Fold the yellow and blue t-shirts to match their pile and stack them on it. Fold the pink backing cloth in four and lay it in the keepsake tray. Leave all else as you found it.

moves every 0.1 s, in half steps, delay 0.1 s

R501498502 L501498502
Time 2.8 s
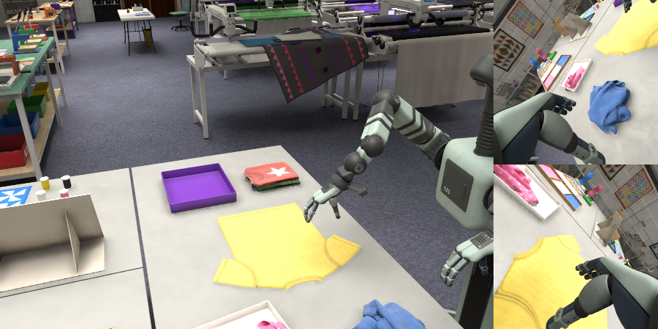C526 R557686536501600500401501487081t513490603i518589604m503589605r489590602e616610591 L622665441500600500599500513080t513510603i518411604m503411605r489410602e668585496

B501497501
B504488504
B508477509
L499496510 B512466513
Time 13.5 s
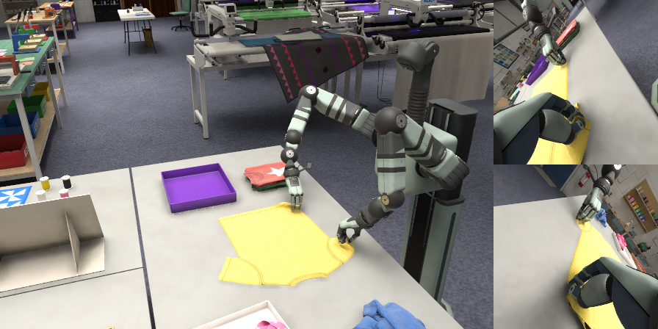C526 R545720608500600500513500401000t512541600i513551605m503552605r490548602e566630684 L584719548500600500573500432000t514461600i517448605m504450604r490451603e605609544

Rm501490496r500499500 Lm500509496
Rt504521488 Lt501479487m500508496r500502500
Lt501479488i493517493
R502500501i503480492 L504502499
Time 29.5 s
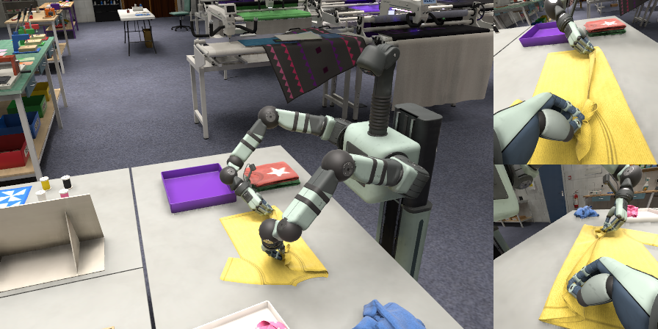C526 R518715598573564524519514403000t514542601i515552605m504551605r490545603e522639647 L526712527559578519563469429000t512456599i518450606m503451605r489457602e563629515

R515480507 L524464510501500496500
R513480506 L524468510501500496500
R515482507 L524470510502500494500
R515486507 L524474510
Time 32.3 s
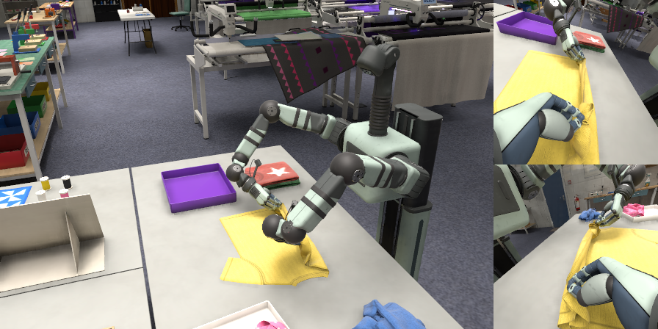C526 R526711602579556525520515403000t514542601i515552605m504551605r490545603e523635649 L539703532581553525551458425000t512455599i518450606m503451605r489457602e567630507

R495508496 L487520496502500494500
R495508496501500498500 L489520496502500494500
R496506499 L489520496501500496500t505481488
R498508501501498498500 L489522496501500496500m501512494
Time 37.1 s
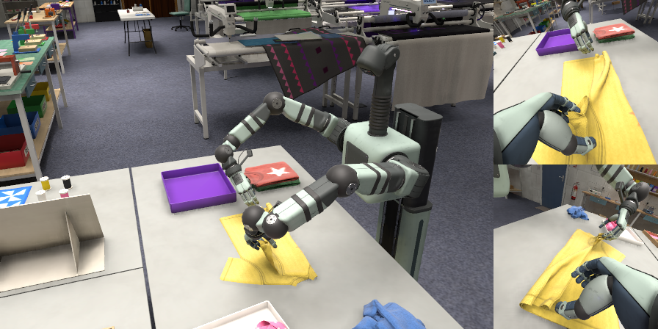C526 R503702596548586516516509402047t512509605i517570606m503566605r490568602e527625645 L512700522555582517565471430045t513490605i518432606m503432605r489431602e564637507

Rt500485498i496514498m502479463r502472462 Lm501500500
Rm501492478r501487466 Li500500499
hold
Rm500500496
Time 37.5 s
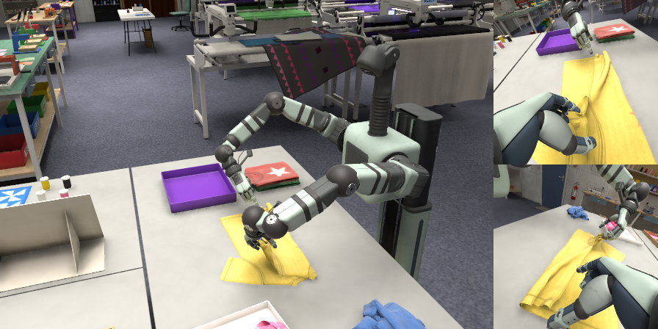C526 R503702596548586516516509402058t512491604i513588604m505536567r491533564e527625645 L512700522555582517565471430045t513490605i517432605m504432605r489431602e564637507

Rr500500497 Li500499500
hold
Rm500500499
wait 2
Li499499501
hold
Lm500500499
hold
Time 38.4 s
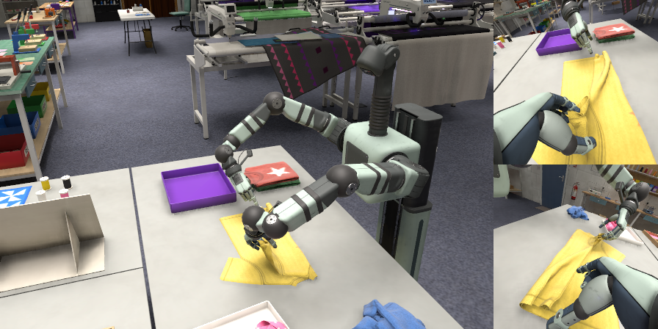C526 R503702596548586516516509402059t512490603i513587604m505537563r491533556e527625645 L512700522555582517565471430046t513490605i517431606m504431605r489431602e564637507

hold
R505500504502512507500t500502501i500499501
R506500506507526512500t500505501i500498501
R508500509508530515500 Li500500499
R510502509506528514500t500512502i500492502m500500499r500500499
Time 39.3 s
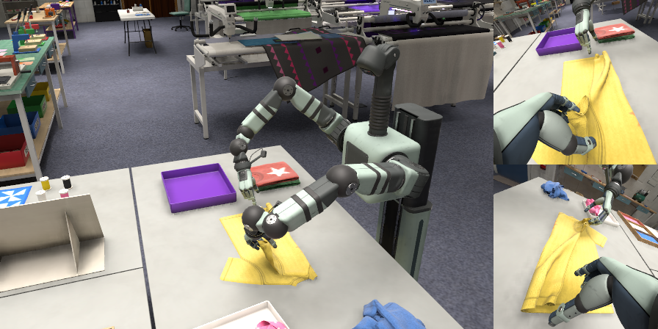C526 R505703598537593509480517404049t513496605i513579607m506537562r491534555e537610642 L512700522555582517565471430046t513490605i517431605m503432606r489431602e564637507

R508506507507530512500t500507499i500497498r500499500
R508508507508530515500t500502500i500500499m500500499
R509508505508528515500t500513501i500491500m500500498r500500498
R510508503506528514500t500500499i500506499m500500499r501500500 Li500500501
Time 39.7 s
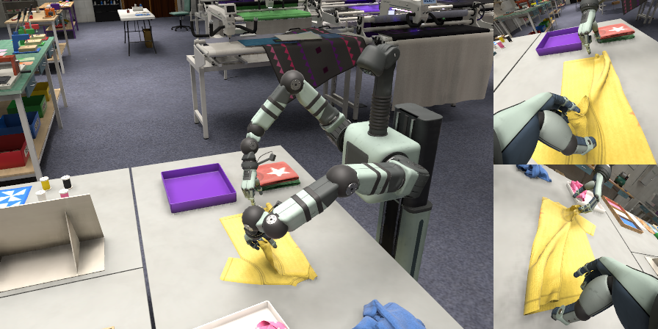C526 R506705600529596507457519412042t513502605i513575606m505537562r491534555e543603639 L512700522555582517565471430045t513490605i518432605m503432606r489431602e564637507

R509508505506528514500t500502499i500504499m500500501r500500501 Lm500499500
R509510505509528513500t500502499i500502498m500500501r500500501
R509512505509528513500t500507500i500494499 Lm500499499
R508510502508528515500t500505500i500490500
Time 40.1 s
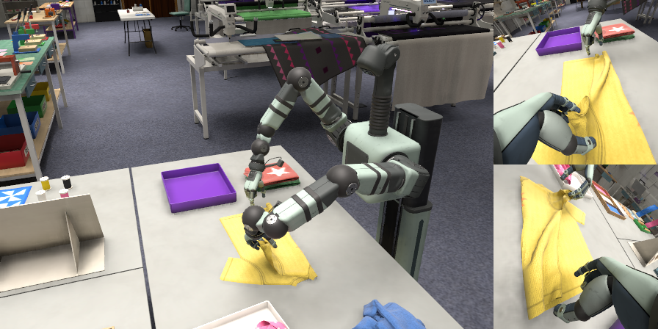C526 R507708601520598507437518424037t512507604i513576605m505537562r492534556e549599635 L512700522555582517565471430046t513490605i518432606m503431606r489431602e564638507

R508510502506528514500t500504500i500489500
R510510503506526514500t500503500i500495500 Li500500499
R510512503504516507500t500503500i500495500
R508518502501506502500t500503500i500496500 Li500499499m500501500
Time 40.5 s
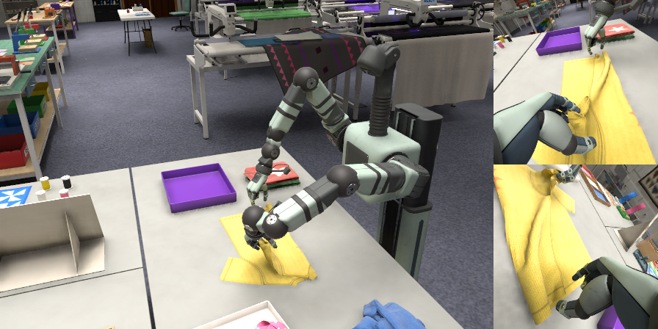C526 R509710601511599508422514439026t512512604i513565605m505537562r492534556e554598627 L512700522555582517565471430046t513490605i518432605m503431605r489431602e564638507

R505524504t500504500 Li500499500
R505524504i500496500
R506514502t501511498i501489498m500500498r500500498 Lm500501501
Rt500501500i499500500m500500501r499500500
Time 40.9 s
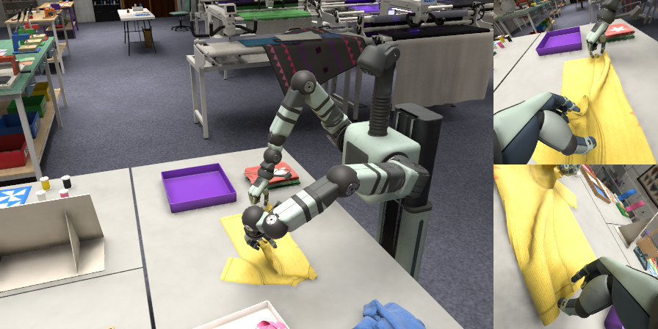C526 R509715602511599508421514440020t513516604i513560605m505537562r492534555e552600624 L512700522555582517565471430046t513490605i518431605m503431605r489431602e564638507

Ri500503500m500500501r500500501
Rm500500501r500500501
Ri500502500 Lm500499500
hold
hold
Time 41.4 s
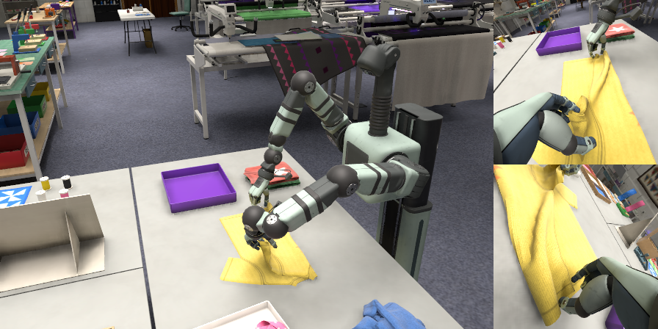C526 R510715601511599508421514440019t513517604i513561605m505536563r491534556e551600624 L512700522555582517565471430046t513490605i518431605m503432606r489431602e564638507

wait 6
R501506502497500503500
R499512502494500506500
R499516502493500508500
R502514501493500510500
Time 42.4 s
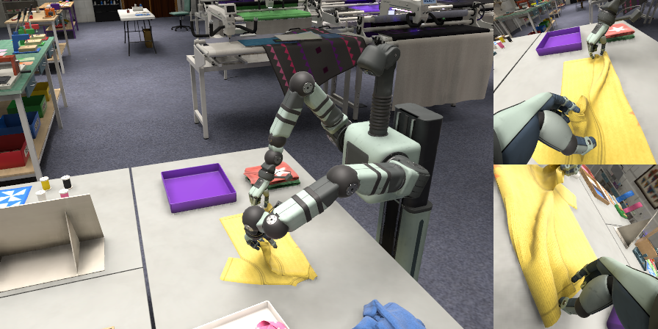C526 R509716601509599506421511440019t512517604i513561605m505536563r491534556e550601625 L512700522555582517565471430046t513490605i518431605m503431606r489431602e564638507

R502508501
R502502501
hold
hold
hold
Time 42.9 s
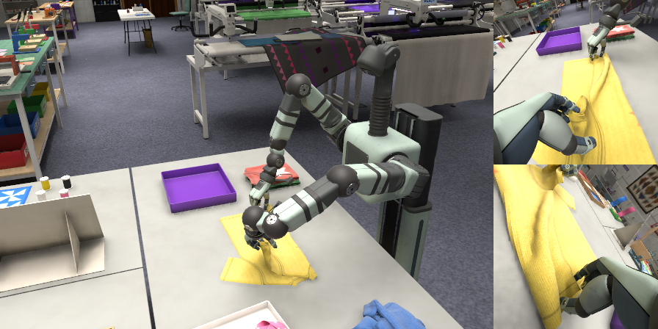C526 R509718601505600503421506439019t512517604i513561605m505536563r491534556e547603625 L512700522555582517565471430046t513490605i518431605m503431606r489431602e564638507

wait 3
Rt500503500i500498500 Lt500497500i500504500m500504500r500504500
Rt500504500 Lt500498500i500501500m500501499r500506500
Rt501508499i501494499m500500498r500500498 Lt500493499i500504500m500502499r500506500
Rt501512498i501490498m500500497 Lt500498500m500503500r500501500
Ri501490498r500500497 Lt500498500i500501500m500501500r500502500
Rt500508498i500493499m500500497 Lt500495500i500503500m500503500r500503500
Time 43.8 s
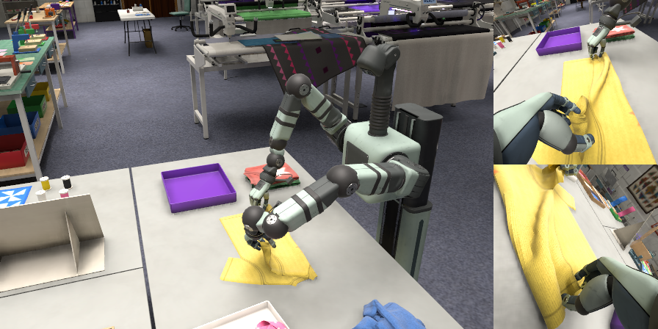C526 R509718601505600503421506439009t513524604i514555604m505536561r491534554e547603625 L512700522555582517565471430038t513485604i518435605m503434605r489437602e564638507

Rt500505498i500495499m500500497r500500498 Lt500498500r500504500
Rt500504499i500496499r500500498 Lt500496500i500505500m500505500
Rm500500497r500500498 Lt499500500i500501500m501500500r500502500
Rt500500501i500500501r500500498 Lt500495500i500502500m500501500r500502500
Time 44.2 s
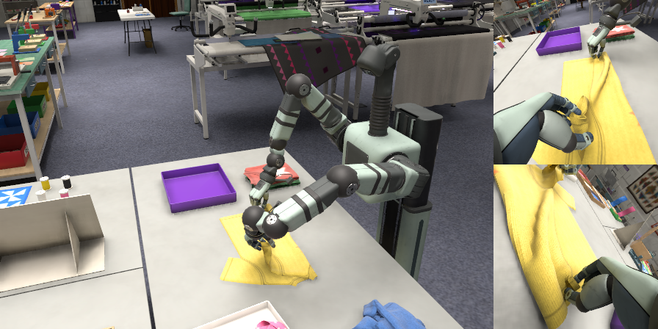C526 R509718601505600503421506439000t513533602i514547603m505536557r491534551e547603625 L512700522555582517565471430031t513482604i518439605m503438605r489440602e564638507

Rt500498501i500502501m500500498r500501498 Lt500499500m500501500r500500499
Rt500497501i500503501m500501499 Lt500499500m500501500r500501500
Ri499502501m500501501r500501500 Lt500495499i500504500m500503500r500503500
Rt499497501i499502501m500500502r500500501 Lt500501500i500501500m500502500r500499500
Rt500502500i500498500r500500502 Lt500497500i500502500m500501500r500502500
Rt500507499i501493498r500501500 Lt500501500m500501500
Ri501492498m500501498r500501498 Lt500497500i500504500m500504500r500503500
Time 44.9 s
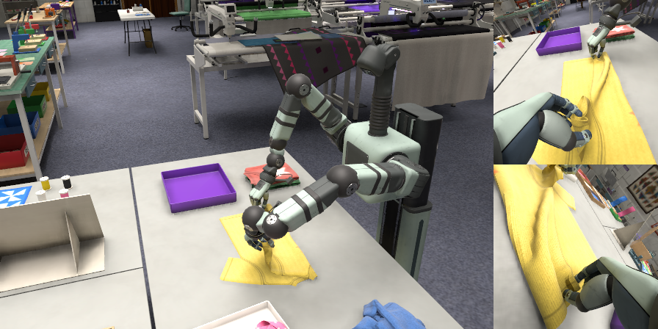C526 R509718601505600503421506439001t513530603i513550605m505537556r491535550e547603625 L512700522555582517565471430025t513479604i518441605m503440605r489442602e564638507

Ri500495499m500500498 Lm500505500
Rt500502500i500498500m500500498r500500498 Lt500497500i500501500m500501500r500503500
Rt500501500i500499500 Lt500501500i500501500m500501500r500501500
Rt501505498i501495498r500500501 Lt500498500i500504500m500504500r500503500
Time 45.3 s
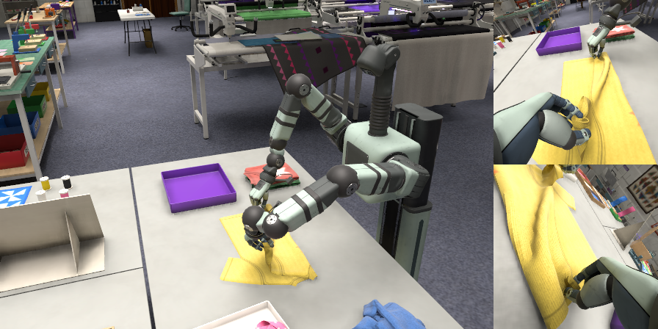C526 R509718601505600503421506439000t513534603i514547604m506537554r491536548e547603625 L512700522555582517565471430019t513476604i518444605m503443605r489446602e564638507

Rt500506498i501494498r500501500 Lt500497500i500505500m500505500r500503500
Rm500501499r500500499 Lm500505500r500503500
Rt500506498i501494498r500500499 Li500501500m500501500r500502500
Lt500497499i500503499m500501499r500505500
Lt499500500i500501500m500501500r500501500
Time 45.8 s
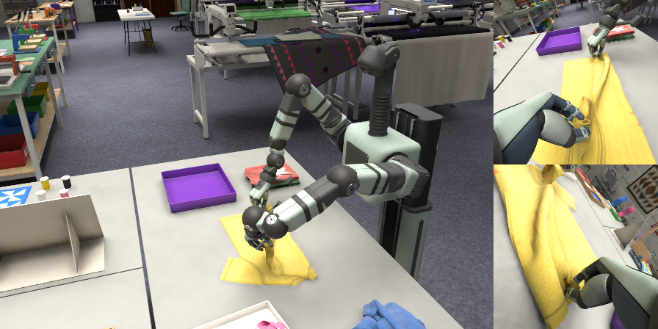C526 R509718601505600503421506439000t513534603i514546604m506538553r491536547e547603625 L512700522555582517565471430012t513473604i518449605m503448605r489449602e564638507

Rt501505499i501495499 Lt500501500
Rt500504499 Lt500497500i500501500m500501500r500502500
Ri500496499 Lt501492498i500505499m500503499r500504500
Rt500503499i500497499 Lt500501501i500499500m500501500r500498500
Rt500507498i501493498m500500501 Lt500500501i500502500m500504500r501500500
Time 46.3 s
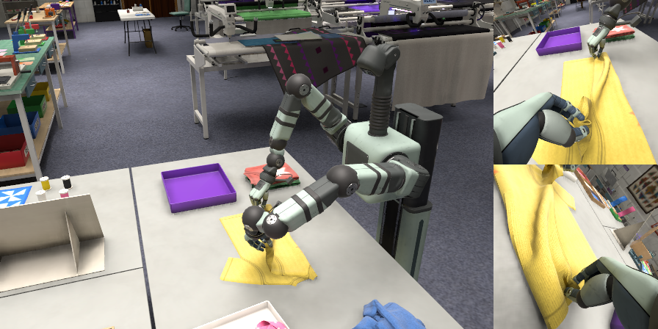C526 R509718601505600503421506439000t513534604i514546605m506538553r491536547e547603625 L512700522555582517565471430006t513470604i518452605m503450605r489453602e564638507

Rt501509497i502492497 Lt499499501i500503500m500504500r500503500
Ri502491497m500500499 Lt500496500i500504500m500505500r500505500
Rt501510497m500500499 Lt500495500i500504500m500505500r500505500
Lt500495500i500504500m500505500r500505500
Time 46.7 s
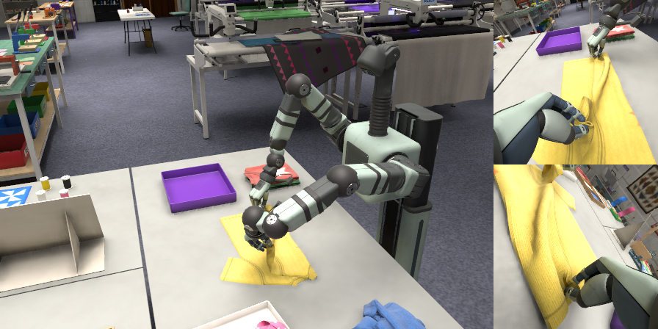C526 R509718601505600503421506439000t513534604i515546605m506538554r491536547e547603625 L512700522555582517565471430002t513469604i518454605m503454605r489455602e564638507

Lt500494500i500505500m500506500r500505500
Ri500490496 Lt500493499i500506499m500507499r500505500
Ri501490496 Lt500495499i499506498
Lt500490497i499505498m501504497
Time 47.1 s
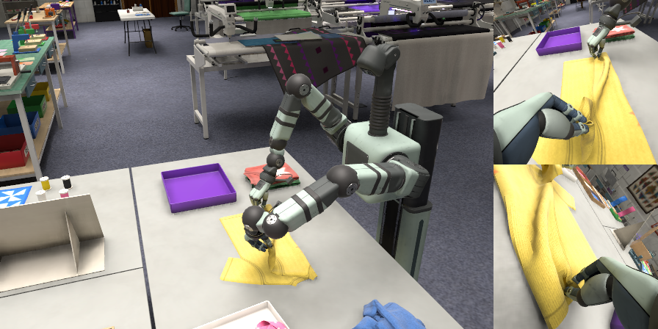C526 R509718601505600503421506439000t513534604i514546605m506538553r491536547e547603625 L512700522555582517565471430000t513468606i519456606m503457607r489460603e564638507

Rt501510496 Lt501485495i499507497m501505497
Lt501481494i499509497m501506497
hold
hold
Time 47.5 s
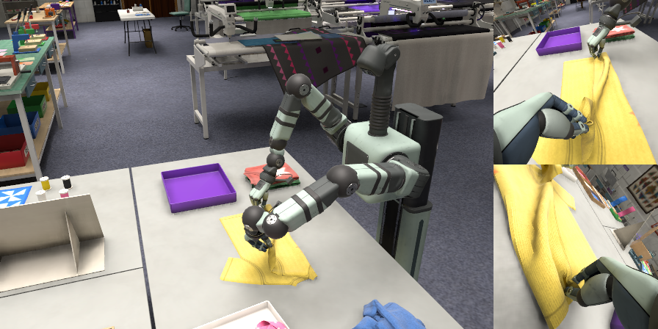C526 R509718601505600503421506439000t513534604i515546605m506538553r491536547e547603625 L512700522555582517565471430000t513467606i519456606m503458607r490462602e564638507

hold
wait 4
R505486504 L514484509498500506500
R509472505502498499500 L527468515497500510500e512428531
R512466508503498497500 L534460519496500511500
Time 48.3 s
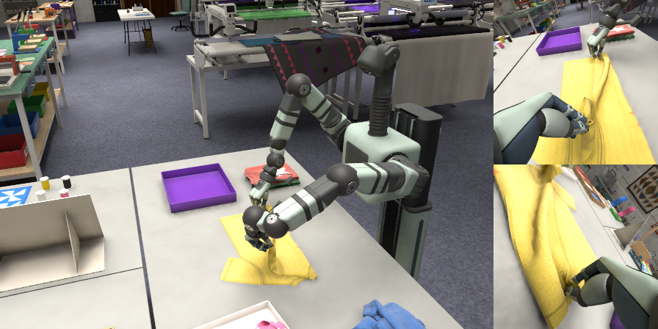C526 R509718601505600503421506439000t513534604i515546605m506538553r491536547e548602625 L513699522554582517565472430000t513467606i519457606m503458607r490462602e564634508

R513468506503498497500 L535464517496500511500
R511470505501498498500 L531470516496500511500
R511472504501496496500 L529472513497500510500
R513472504 L531474514497500510500
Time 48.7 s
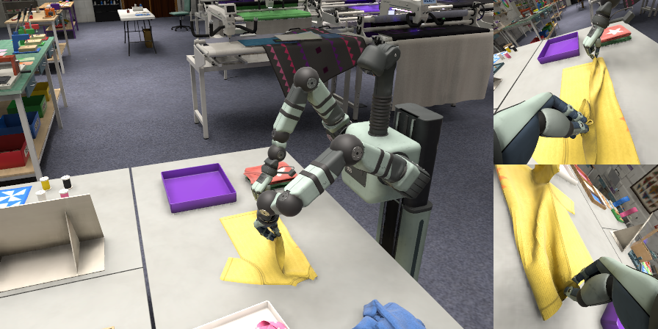C526 R512711602507600505422508438000t513534604i515546605m506538553r491536547e555597627 L519692526546587515568476431000t513467606i519457606m503458607r490462602e568617518

R515474505502498499500 L536476513496500511500
R515474505503498497500 L538478512496500511500
R517474505503496497500 L540480512497500510500
R517474505503496497500 L540480514497502510500
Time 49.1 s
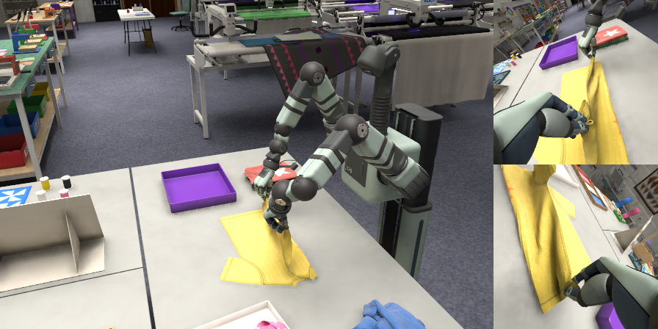C526 R515705603509599507423511437000t513534604i515546605m506538553r491536547e561593629 L526687528539591513570480431000t513467606i519457606m503458607r490462602e573607528

R517476505503496497500 L541482517496502511500e531464535
R517478505503496497500 L543484515496500511500e539462529
R519480506503498497500 L544486513497500510500e537468530
R521484506503498497500 L542488513495500509500
